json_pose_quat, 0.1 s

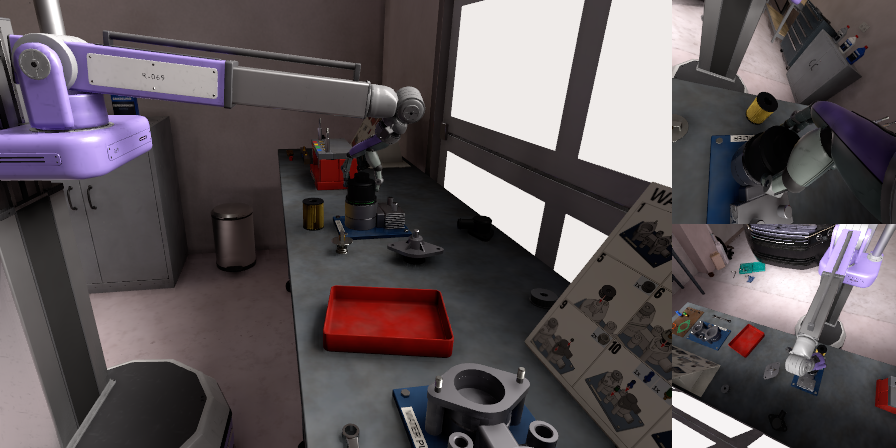R 698 86 124, 1 0 -100, -85 53 -1, 67, tips 16 5 123, 24 87 123, 6 87 123, -8 28 64, -17 31 56. Camera 596 -965 431, 3 93 -37, 100 -3 0
{"arm": {"position": [0.698, 0.086, 0.124], "rotation": [0.002, -0.484, 0.875, -0.002], "gripper": 0.067, "thumb": [0.016, 0.005, 0.123], "index": [0.024, 0.087, 0.123], "middle": [0.006, 0.087, 0.123], "ring": [-0.008, 0.028, 0.064], "little": [-0.017, 0.031, 0.056]}}

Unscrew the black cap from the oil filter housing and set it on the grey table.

{"arm": {"position": [0.697, 0.086, 0.123], "rotation": [-0.001, -0.451, 0.892, 0.000], "gripper": 0.068, "thumb": [0.016, 0.004, 0.123], "little": [-0.016, 0.031, 0.057]}}
